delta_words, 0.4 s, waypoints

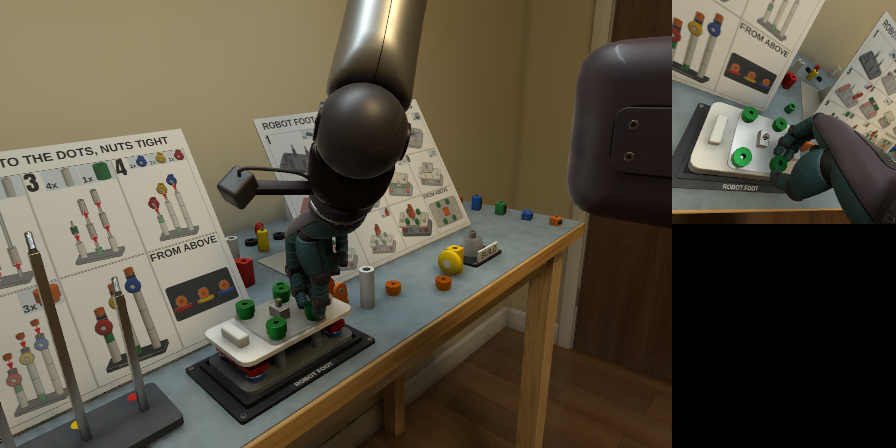R -41 252 476, 0 100 0, -39 0 92, 17, tips 15 30 124, 24 62 125, 6 62 125, -10 40 66, -21 39 60. Base. Camera 329, -2 31 95, 100 6 0

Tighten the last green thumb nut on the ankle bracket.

R near 1 cw 2 close 17t503529488i498486495m499486494r500500495l501501495 B500500500
